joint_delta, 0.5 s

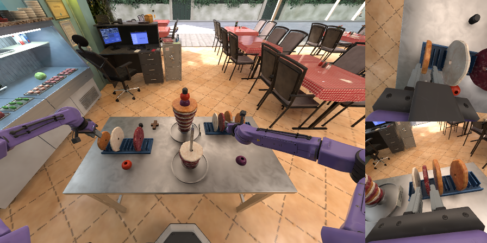R joints 102 56 54 103 8 44 82, 663 -286 177, 85 1 -53, 1 -100 0, 23. L joints 121 60 33 73 -49 -61 18, 585 511 156, 26 0 -97, 1 -100 0, 29. Torso joints 782. Base. Head 0 45. Camera 131 0 721, 71 0 -70, 0 -100 0

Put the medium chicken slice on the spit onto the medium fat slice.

R415437524391455453570505 L501501499502499500501500 B500500500
